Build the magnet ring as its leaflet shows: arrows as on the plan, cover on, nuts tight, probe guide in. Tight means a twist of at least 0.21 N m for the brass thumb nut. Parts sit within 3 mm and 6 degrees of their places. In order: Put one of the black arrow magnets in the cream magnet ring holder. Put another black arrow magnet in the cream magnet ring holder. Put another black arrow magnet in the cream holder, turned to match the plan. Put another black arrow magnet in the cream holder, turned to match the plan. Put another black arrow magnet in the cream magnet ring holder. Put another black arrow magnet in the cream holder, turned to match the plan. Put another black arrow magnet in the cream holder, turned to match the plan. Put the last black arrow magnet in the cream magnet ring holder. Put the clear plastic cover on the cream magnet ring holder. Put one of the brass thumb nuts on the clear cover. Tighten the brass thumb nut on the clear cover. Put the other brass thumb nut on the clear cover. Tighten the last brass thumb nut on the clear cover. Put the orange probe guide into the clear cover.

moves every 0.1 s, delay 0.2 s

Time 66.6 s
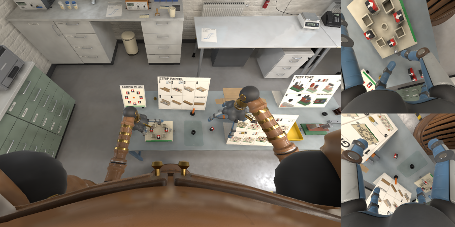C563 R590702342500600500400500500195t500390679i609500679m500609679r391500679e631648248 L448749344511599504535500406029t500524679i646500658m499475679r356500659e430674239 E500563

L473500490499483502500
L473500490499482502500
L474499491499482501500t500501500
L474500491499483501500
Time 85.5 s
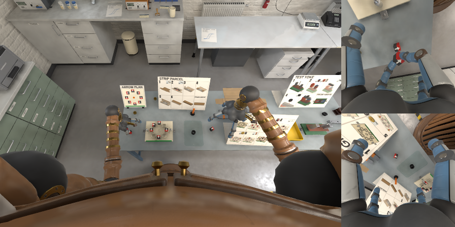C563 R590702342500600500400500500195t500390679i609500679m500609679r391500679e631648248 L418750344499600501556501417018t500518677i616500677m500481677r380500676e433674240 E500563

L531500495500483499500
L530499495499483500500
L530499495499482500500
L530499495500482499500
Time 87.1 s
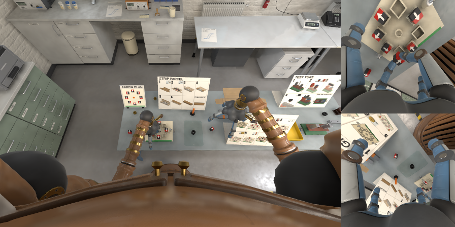C563 R590703342500600500400500500195t500390679i609500679m500609679r391500679e631648248 L464757339500600499600500499018t500518677i616500677m500481677r380500676e436674239 E500563

L499506499
L499503499
L499501499
hold
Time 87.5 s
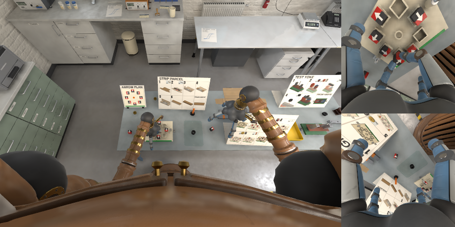C563 R590702342500600500400500500195t500390679i609500679m500609679r391500679e631648248 L464762339500600499600500500018t500518677i616500677m500481677r380500676e436674239 E500563

hold
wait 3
L500499499500499500500
L500500499500498500500
L499502499
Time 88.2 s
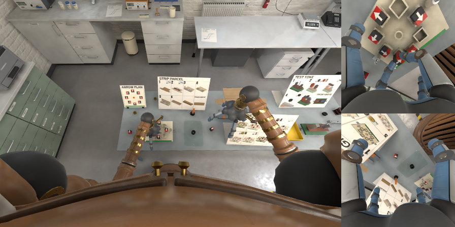C563 R590703342500600500400500500195t500390679i609500679m500609679r391500679e631648248 L464762339500600500600500500018t500518677i616500677m500481677r380500676e436674239 E500563

L499503499
L499503498
L499503498
L499503499
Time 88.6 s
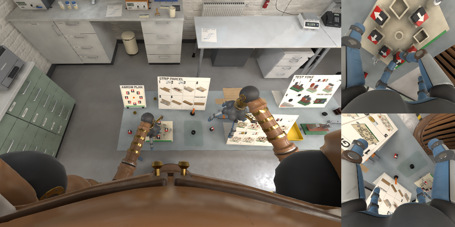C563 R590703342500600500400500500195t500390679i609500679m500609679r391500679e631648248 L464763339500600500600500502018t500518677i616500677m500481677r380500676e436674239 E500563

L499502499
L499501499
hold
L499500499
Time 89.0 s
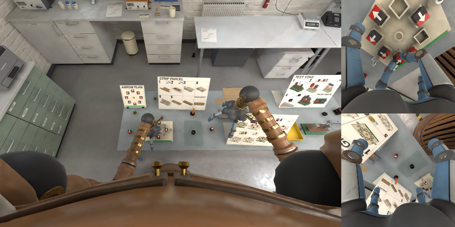C563 R590703342500600500400500500195t500390679i609500679m500609679r391500679e631648248 L464764338500600499600500502018t500518677i616500677m500481677r380500676e436674240 E500563

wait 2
Lt500474482m499536474r501500500
Lt500487492m500519489
Lt500501500m500501500r499500500
Lm500499500r499500500
Lt500501500m500498500
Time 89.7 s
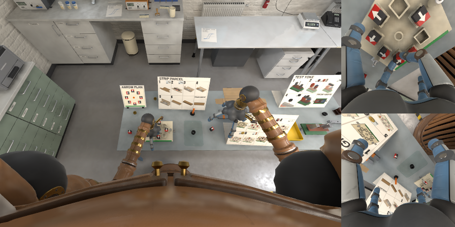C563 R590703342500600500400500500195t500390679i609500679m500609679r391500679e631648248 L464765338500600500600500502020t500520678i616500677m500480678r380500676e436674240 E500563

hold
hold
Lt500500499
hold
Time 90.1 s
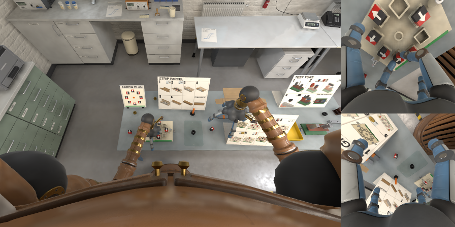C563 R590703342500600500400500500195t500390679i609500679m500609679r391500679e631648248 L464765338500600500600500502024t500521677i616500677m500478678r380500676e436674240 E500563

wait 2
L499496499
L499492499
L499486499i504500498r497500498
L498480499500499500500t500501501i516500492m500499500r487500492
L492474500t500502501i517500491r481500487
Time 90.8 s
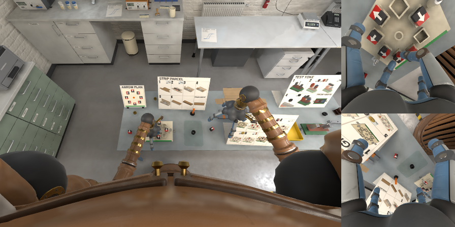C563 R590703342500600500400500500195t500390679i609500679m500609679r391500679e631648248 L464763338500600500600500502024t500521677i616500677m500478678r380500676e436674239 E500563

L484472501t500503501i516500490m500498501r482500487
L471480502i513500491m500498501r487500490
L461490503499499500500t500502501i512500490m500498501r492500494
L456497504500498500500m500498500
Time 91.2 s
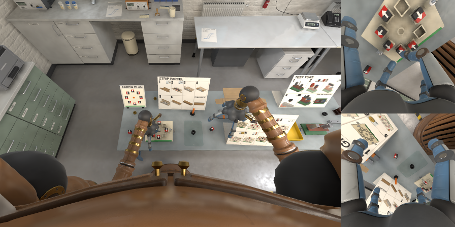C563 R590703342500600500400500500195t500390679i609500679m500609679r391500679e631648248 L461752339500600500600500503027t500523678i633500668m500477678r363500664e436674237 E500563

L455500505t500502500i505500496m500498500r498500498
L455501504500499500500
L456500503i501500499
L456500503500499501500r496500497
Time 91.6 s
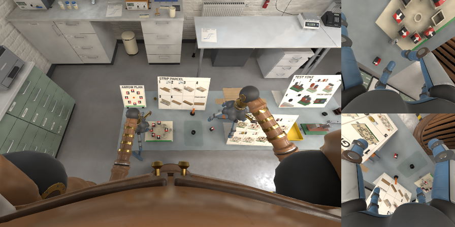C563 R590702342500600500400500500195t500390679i609500679m500609679r391500679e631648248 L440750341501600500600499504032t500526679i646500658m500475679r355500659e435674237 E500563

L457502504500498501500
L463509503r497500497
L470516502
L481519501500499501500
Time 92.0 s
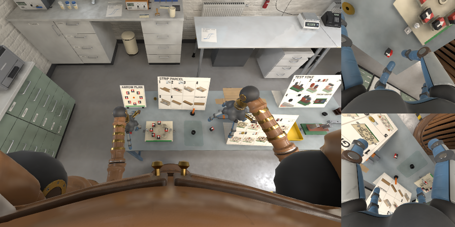C563 R590703342500600500400500500195t500390679i609500679m500609679r391500679e631648248 L424751343501600500600499506033t500526679i646500658m500474679r355500658e435674239 E500563

L491519500
L496514499501499501500
L499509499
hold
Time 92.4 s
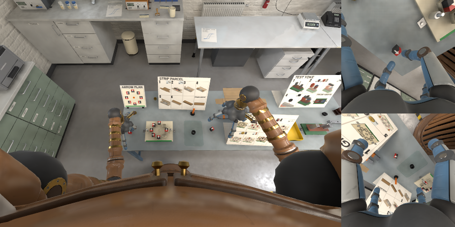C563 R590702342500600500400500500195t500390679i609500679m500609679r391500679e631648248 L415759344500600499600500507033t500526679i646500657m500474679r354500657e436674243 E500563

hold
hold
hold
L499501499
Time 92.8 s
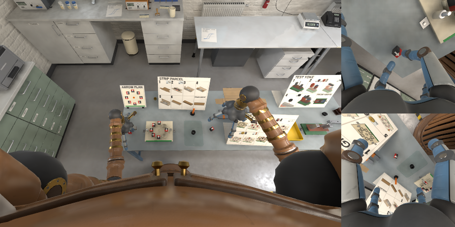C563 R590702342500600500400500500195t500390679i609500679m500609679r391500679e631648248 L415761344500600500600500508033t500526679i646500657m500474679r354500657e436674243 E500563

L500503499500501500500
L500505499
L500505499
L499505499500501499500
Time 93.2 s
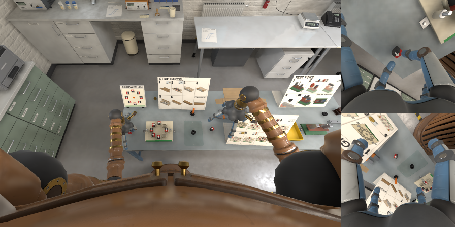C563 R590702342500600500400500500195t500390679i609500679m500609679r391500679e631648248 L415762344500600500600500507033t500526679i646500657m500474679r354500657e436674243 E500563

L499505499
L499505499
L500505499
L500505499
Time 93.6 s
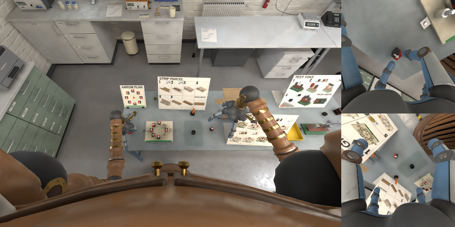C563 R590702342500600500400500500195t500390679i609500679m500609679r391500679e631648248 L415765344500600500600500506033t500526679i646500657m500474679r354500657e436674244 E500563

L499505499
L499505499
L499505499
L500504500
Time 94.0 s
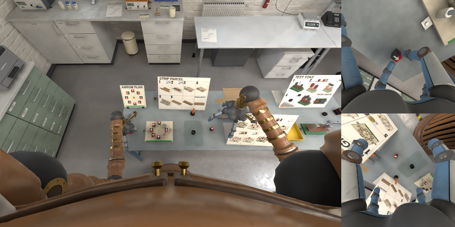C563 R590702342500600500400500500195t500390679i609500679m500609679r391500679e631648248 L415767344500600500600500506033t500526679i646500657m500474679r354500657e436674244 E500563

L499502500
hold
hold
hold
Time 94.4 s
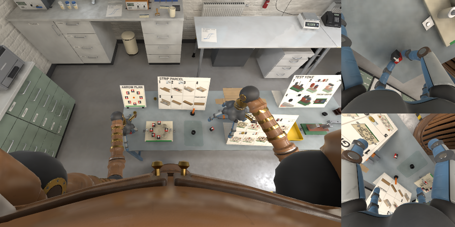C563 R590703342500600500400500500195t500390679i609500679m500609679r391500679e631648248 L415769344500600499600500506033t500526679i646500657m500474679r354500657e436674245 E500563

Lt500494500m500506500
Lt500492500m500508500
Lt500492496i497500503m500512494r503500503
Lt500499500i501500500m500501500r500500501
Lt500490495i498500502m500515492r503500503
Lt500479488i495500504m500529482r505500504
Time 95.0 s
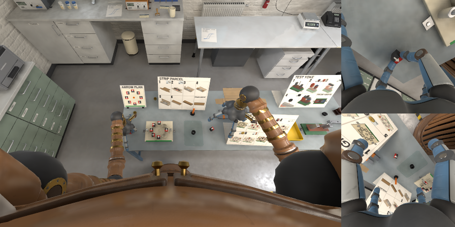C563 R590703342500600500400500500195t500390679i609500679m500609679r391500679e631648248 L415769344500600500600500506021t500521678i645500658m500480678r354500658e436674244 E500563

Lt500471480i492500507m500541469r508500507
Lt500472481i492500506m500540470r508500506
Li494500504r508500506
Li495500504r508500506
